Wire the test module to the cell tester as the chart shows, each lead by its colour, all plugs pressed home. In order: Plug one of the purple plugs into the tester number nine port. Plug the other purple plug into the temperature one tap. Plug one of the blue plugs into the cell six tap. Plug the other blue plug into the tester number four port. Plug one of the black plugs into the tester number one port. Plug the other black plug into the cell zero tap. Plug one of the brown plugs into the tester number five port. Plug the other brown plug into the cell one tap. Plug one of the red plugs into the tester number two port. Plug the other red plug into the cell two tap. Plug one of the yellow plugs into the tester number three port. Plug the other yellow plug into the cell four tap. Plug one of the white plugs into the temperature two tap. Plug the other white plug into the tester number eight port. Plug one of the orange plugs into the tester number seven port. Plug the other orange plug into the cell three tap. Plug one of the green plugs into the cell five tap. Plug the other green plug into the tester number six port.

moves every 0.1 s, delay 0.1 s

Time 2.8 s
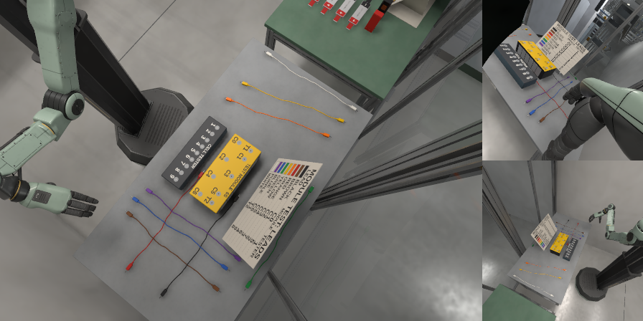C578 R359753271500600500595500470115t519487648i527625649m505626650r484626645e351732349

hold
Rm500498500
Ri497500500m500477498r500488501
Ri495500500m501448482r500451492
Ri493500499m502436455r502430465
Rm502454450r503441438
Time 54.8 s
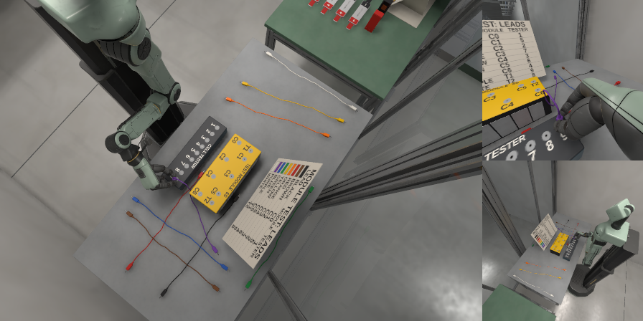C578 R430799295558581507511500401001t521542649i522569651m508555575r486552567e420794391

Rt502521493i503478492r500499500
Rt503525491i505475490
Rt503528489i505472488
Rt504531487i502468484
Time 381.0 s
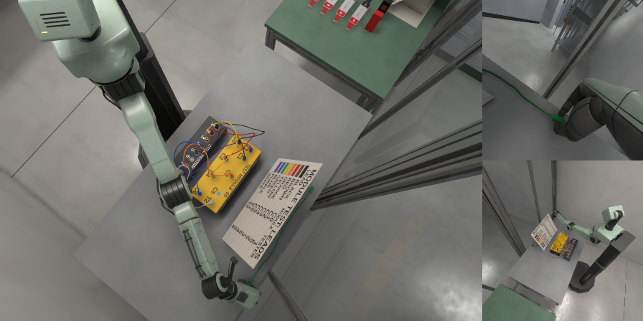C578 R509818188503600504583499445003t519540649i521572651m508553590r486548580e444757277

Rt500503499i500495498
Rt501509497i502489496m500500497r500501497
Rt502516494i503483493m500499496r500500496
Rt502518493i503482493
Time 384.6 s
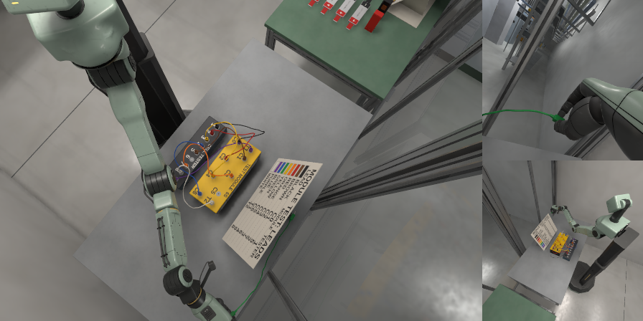C578 R489772170533589468551455427000t520542649i522569650m508554576r486551567e428759286

R470468473496512488500
R470467472497512489500
R471468473499512490500
R471467473501512492500
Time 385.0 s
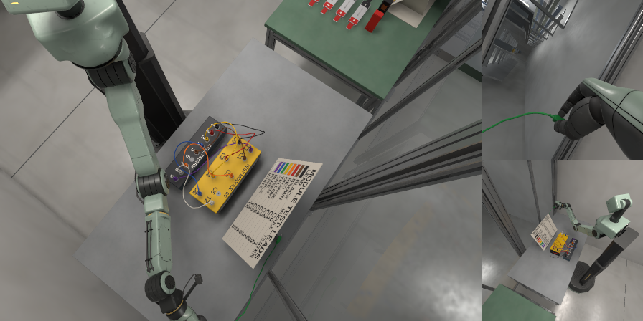C578 R478759158540582459532446422000t520542649i522569650m508554576r486551567e424757284

R469468474502511493500
R465467479503510493500
R460470485504510494500
R457474494505510496500
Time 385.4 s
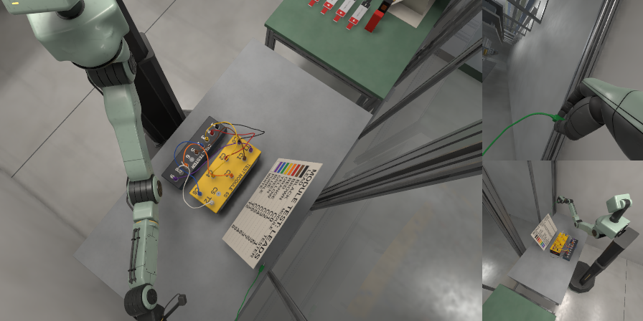C578 R463745148543579456512447416000t520542649i522569650m508554576r486551567e419748277

R455479504505510497500
R455485515506510498500
R457493524507509499500
R460500531508509499500
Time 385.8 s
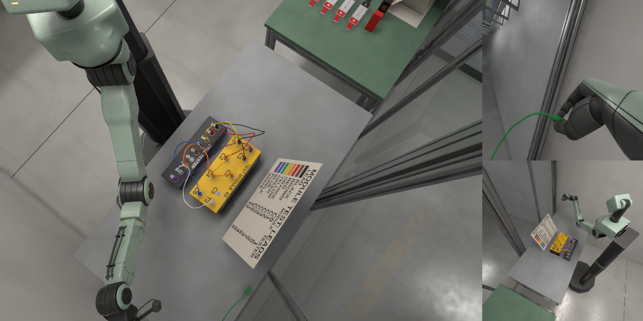C578 R443736151540581457496454411000t520542649i522569650m508554576r486551567e413748276

R463505535508508500500
R466508538509508501500
R468509539509508502500t504519493i502483494
R468510539509507502500
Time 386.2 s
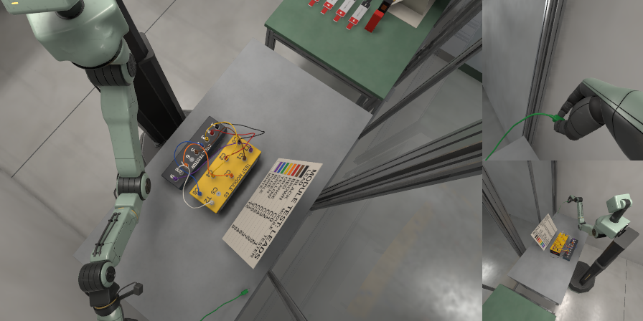C578 R426738167535585461484465408001t520542649i522569650m508554576r486551567e407757282

R468510539510507503500
R468509539510507503500
R468509539510506503500
R467510539510506504500
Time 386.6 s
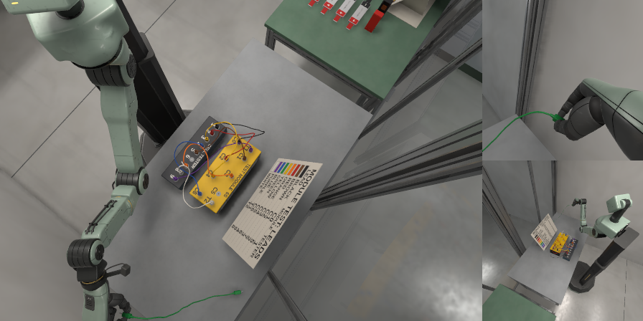C578 R409743186527591470473477407000t520543648i521570650m508554576r486551567e401764289

R468510539509506505500
R468511539509506505500
R469512539509505504500t502517494
R469516537509505504500
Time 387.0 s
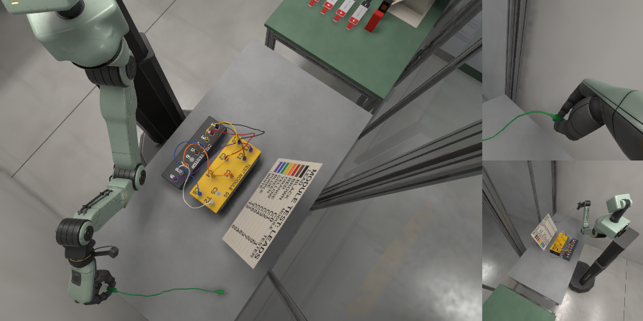C578 R396747202519595477465485407000t520543648i521570650m508554576r486551567e398768293

R470522535508505505500
R474530532508504505500
R477536529508504505500
R481542524507504504500
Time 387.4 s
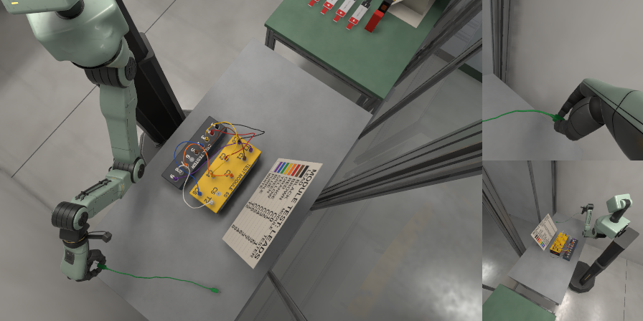C578 R381760218511599487458493409000t520543648i521570650m508554576r486551567e394776304

R486547518506504504500
R491550512505504504500
R495551507505503504500
R498551503504503504500
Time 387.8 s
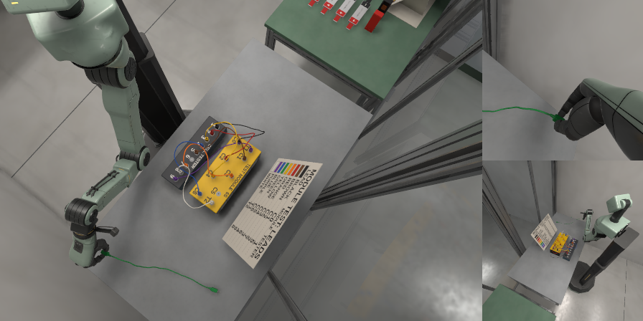C578 R376782224505600495453498412000t520543648i521570650m508554576r486551567e396785318

R500553500503503503500
R500553499502502503500
R501550500502501502500
R501543500501501502500
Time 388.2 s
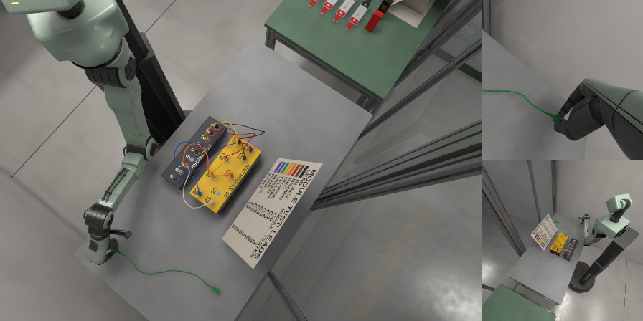C578 R376803225501600499451500413000t520543648i521570650m508554576r486551567e399788326

R501534500500501501500
R501524500
R500515500
R500507500
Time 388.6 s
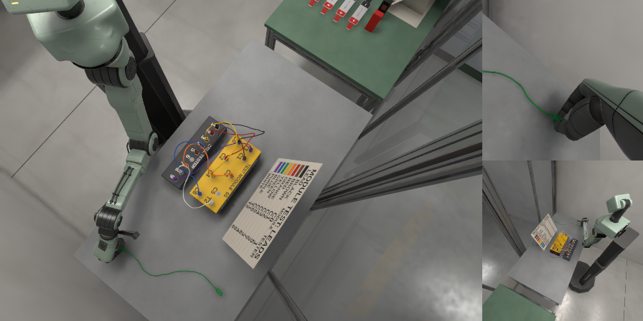C578 R376816225500600500450500414000t520543648i521570650m508554576r486551567e401790332

hold
hold
Rt502516495
Rt501508498i501491498
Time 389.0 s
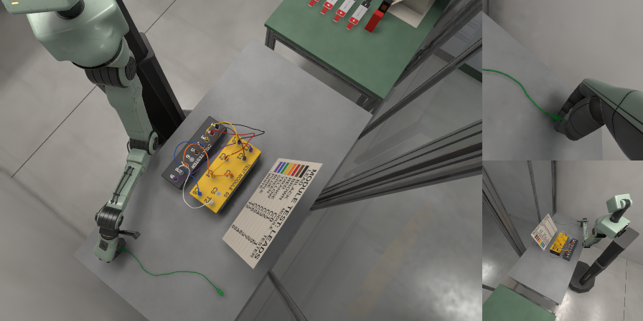C578 R376817225500600500450500414000t520543648i521570650m508554576r486551567e401791332

Rt500499500i500501500
hold
hold
Rt500500499i500501500
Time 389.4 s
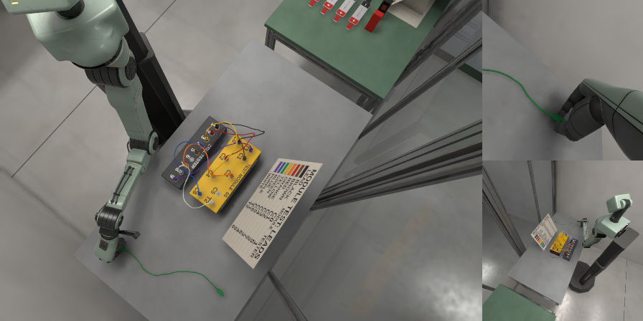C578 R376817225500600500450500414003t520541649i521572651m508554576r486551567e401791332

Rt500499500
Rt500495500i499506499m500500501r500499501
Rt500491500i499508499m500499506r500498506
Rt500492500i499508499m500499505r500497508
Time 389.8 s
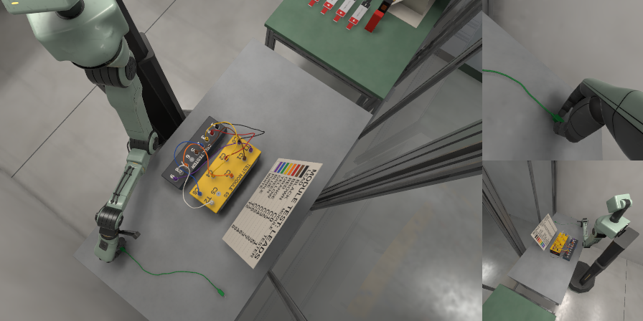C578 R376817225500600500450500414008t520538648i521575650m508554576r486551568e401791332

Rm500499508r500498508
Ri500501500m500501505r500500506
Rm500502505r500500504
Rm500500503
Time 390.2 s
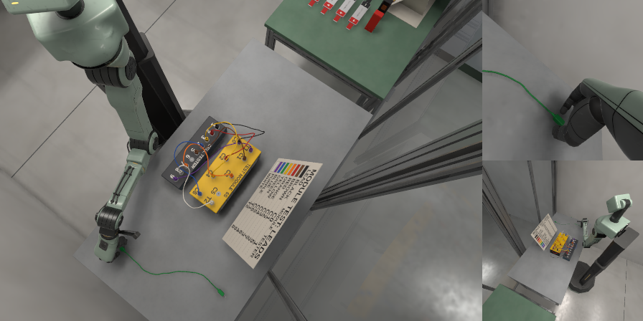C578 R376817225500600500450500414017t520531648i520581650m508554585r486549578e401791332

Rm499500502
R500496500m499500502
R500489500m500500502
R500485500r500500501
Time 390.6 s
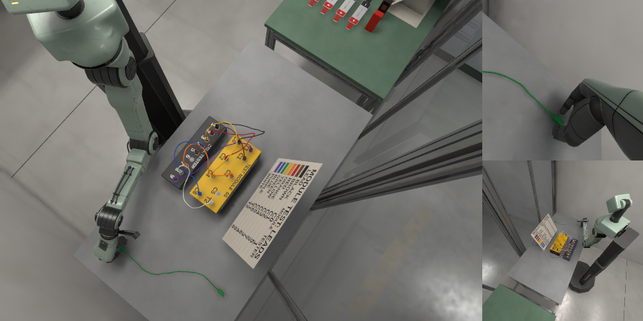C578 R376816225500600500450500414017t520531648i521581650m508554588r486548579e401790332

R500486500m500499501
R500490500m500499501
hold
hold
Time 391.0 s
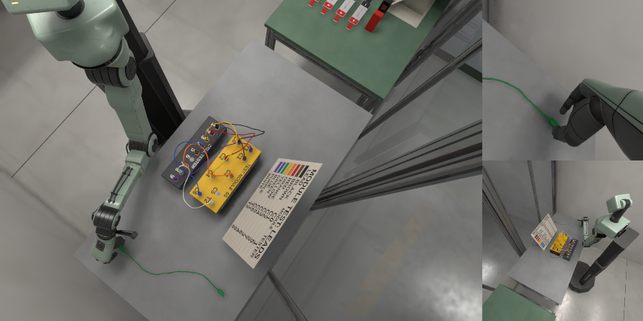C578 R376811225500600499450500414016t520531648i521581650m508552589r486548580e400790330

R500500500501500501500
R501500499502501503500
R502500497504502506500
R503500496507503510500
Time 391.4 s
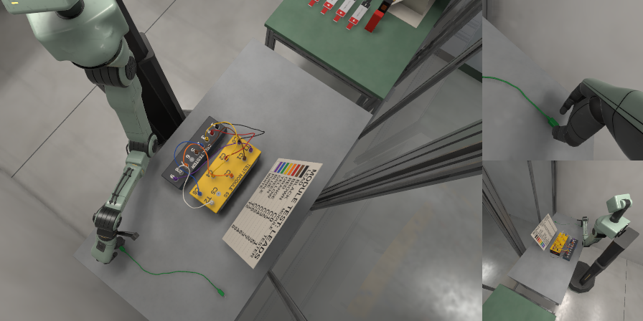C578 R376811224497600502449500414016t520531648i521581650m508552590r486548580e401790329

R504500496509504513500
R505501496510504514500
R505501496510504514500
R504501497510504515500
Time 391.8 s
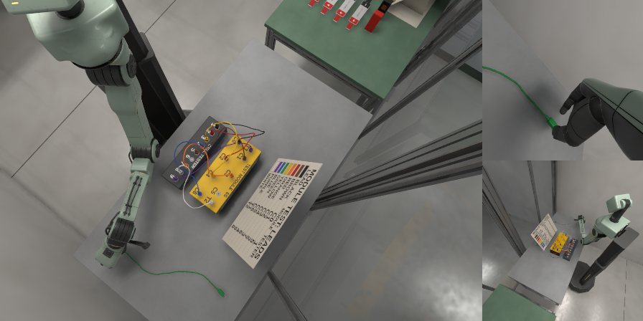C578 R377811223476595518443501418016t520531648i521581650m508552590r486548580e405786320

R503502497510504515500
R503502496510505515500
R503502497511505515500
R503502497511504514500
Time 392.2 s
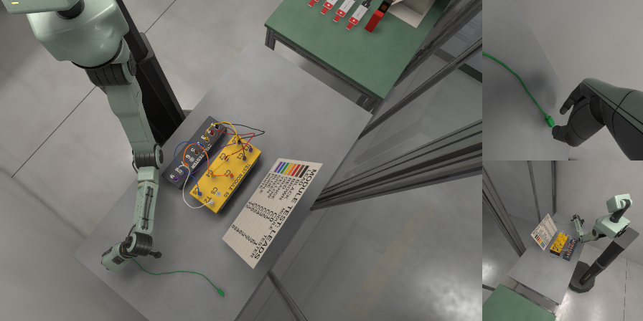C578 R377811223459585533438500422016t520531648i521581650m508552590r486548580e409783314

R503503497510504514500
R503503497509504514500
R502503498508504512500
R501503498506502509500
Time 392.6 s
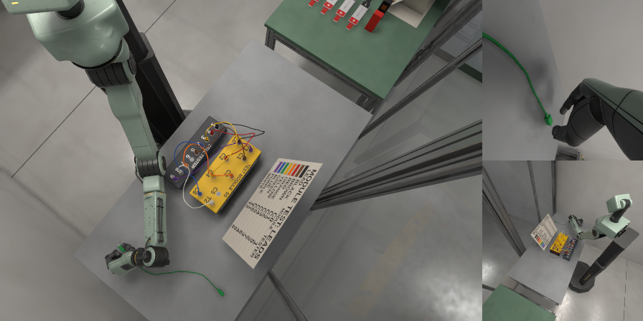C578 R378812222444567549432497427016t520531648i521581650m508552590r486548580e415776303

R501503499505501506500
R501501500502501503500
hold
R500500500
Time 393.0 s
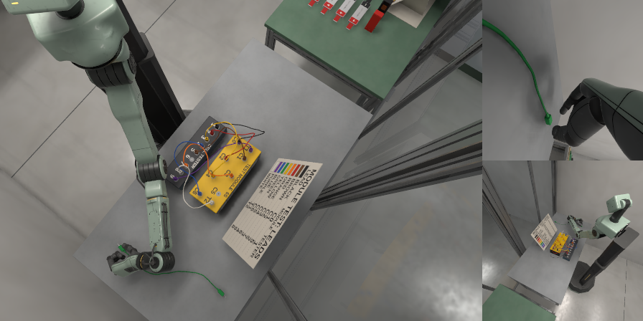C578 R378812222441561552431495427016t520531648i521581650m508552590r486548580e416774301

hold
hold
R500507501500499499500
R500514502499498499500
R500516502
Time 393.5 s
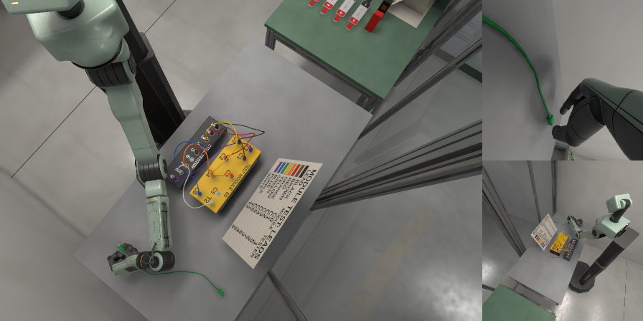C578 R378815222441562552432496427016t520531648i521581650m508552590r486548580e416775301

R500514501500499500500
R500508500
hold
hold
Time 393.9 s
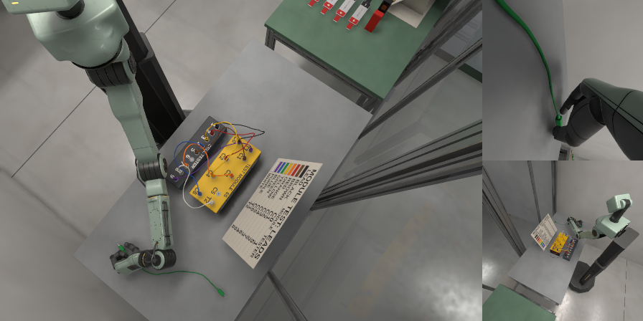C578 R378819222440562551433496426016t518531648i521581650m508552590r486548580e416775302

Rt502501500
Rt501504500i500496500
hold
Rt501504500i500496500
Rt501504500i500496500
Rt501504500i500496500
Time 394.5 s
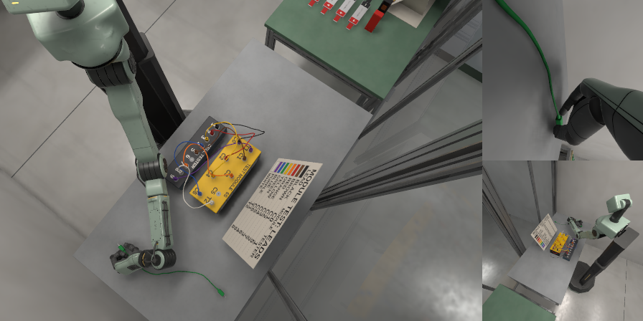C578 R378819222440562551433496426011t518534648i521577650m508552590r486548580e416775302

Rt501504500i500496500
Rt501504500i500496500
Rt501504500i500495500
Rt501504500i501495500
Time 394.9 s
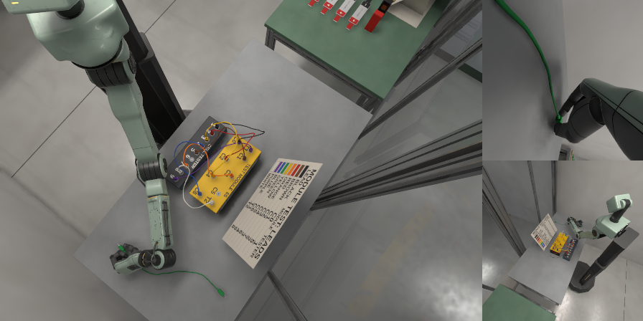C578 R378819222440562551433496426005t518538648i521573650m508552590r486548580e416775302

Rt501504500i501494500
Rt501505499i501493498r500500499
Rt502518494i503480492m500500497r500500497
Rt504531487i506469485m500499496r500500496
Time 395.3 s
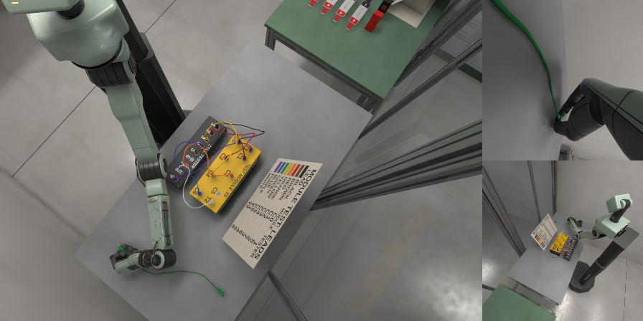C578 R378819222440562550433496426001t519541649i521570651m508552590r486548580e416775302

Rt505534484i507466482r500500496
Rt505534484i507465482m500500496r500500496
Rm500500496r500500497
Rt506534485i507465483m500500496r500501497
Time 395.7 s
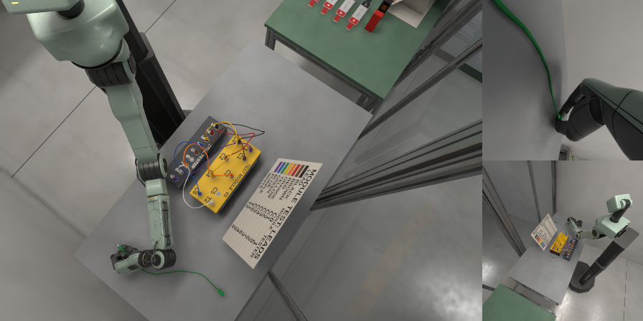C578 R378819222440562550433496426000t518543648i522569650m508552585r486548575e416775302

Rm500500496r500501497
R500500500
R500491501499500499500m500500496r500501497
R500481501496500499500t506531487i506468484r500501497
